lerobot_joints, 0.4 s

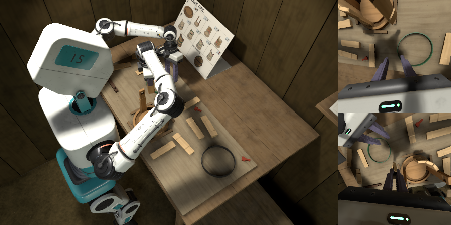R joints 121 -2 -101 82 -62 75 104, 416 111 204, 10 13 -99, -41 -90 -16, 11. L joints 104 26 -108 64 -60 82 -135, 562 145 110, -9 -21 -97, -20 96 -19, 44. Torso joints 380. Base. Camera 2 -705 1299, 30 47 -83, 84 -54 0
{"right_j1.pos": 120.9, "right_j2.pos": -1.5, "right_j3.pos": -100.9, "right_j4.pos": 82.4, "right_j5.pos": -61.8, "right_j6.pos": 75.4, "right_j7.pos": 104.5, "right_grip.pos": 8, "left_j1.pos": 103.6, "left_j2.pos": 25.8, "left_j3.pos": -108.5, "left_j4.pos": 64.3, "left_j5.pos": -60.5, "left_j6.pos": 81.5, "left_j7.pos": -134.7, "left_grip.pos": 35, "t1.pos": 380.3, "forward.pos": 0.0, "left.pos": 0.0, "turn_left.pos": 0.0}

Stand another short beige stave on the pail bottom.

{"right_j1.pos": 118.6, "right_j2.pos": -6.7, "right_j3.pos": -103.0, "right_j4.pos": 78.0, "right_j5.pos": -58.7, "right_j6.pos": 81.5, "right_j7.pos": 104.3, "right_grip.pos": 0, "left_j1.pos": 103.0, "left_j2.pos": 21.8, "left_j3.pos": -112.8, "left_j4.pos": 67.7, "left_j5.pos": -70.2, "left_j6.pos": 78.2, "left_j7.pos": -136.9, "left_grip.pos": 35, "t1.pos": 380.3, "forward.pos": 0.0, "left.pos": 0.0, "turn_left.pos": 0.0}
